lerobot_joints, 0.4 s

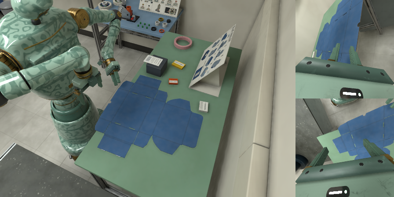R joints 126 29 -101 107 -100 104 -138, 446 -99 1055, 0 0 -100, 0 100 0, 110. L joints 19 72 -65 141 -20 -38 22, 364 165 840, 70 -55 -45, -59 -9 -80, 30. Torso joints 274. Base. Camera 954 -462 1726, -32 54 -78, 87 50 -1
{"right_j1.pos": 126.2, "right_j2.pos": 29.4, "right_j3.pos": -100.7, "right_j4.pos": 107.0, "right_j5.pos": -100.4, "right_j6.pos": 104.0, "right_j7.pos": -138.0, "right_grip.pos": 100, "left_j1.pos": 19.3, "left_j2.pos": 72.1, "left_j3.pos": -65.4, "left_j4.pos": 140.6, "left_j5.pos": -20.4, "left_j6.pos": -38.4, "left_j7.pos": 21.8, "left_grip.pos": 27, "t1.pos": 273.8, "forward.pos": 0.0, "left.pos": 0.0, "turn_left.pos": 0.0}

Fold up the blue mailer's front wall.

{"right_j1.pos": 126.2, "right_j2.pos": 29.4, "right_j3.pos": -100.7, "right_j4.pos": 107.0, "right_j5.pos": -100.4, "right_j6.pos": 104.0, "right_j7.pos": -138.0, "right_grip.pos": 100, "left_j1.pos": 4.0, "left_j2.pos": 64.8, "left_j3.pos": -62.4, "left_j4.pos": 131.3, "left_j5.pos": -62.0, "left_j6.pos": -41.4, "left_j7.pos": 38.8, "left_grip.pos": 27, "t1.pos": 273.8, "forward.pos": 0.0, "left.pos": 0.0, "turn_left.pos": 0.0}
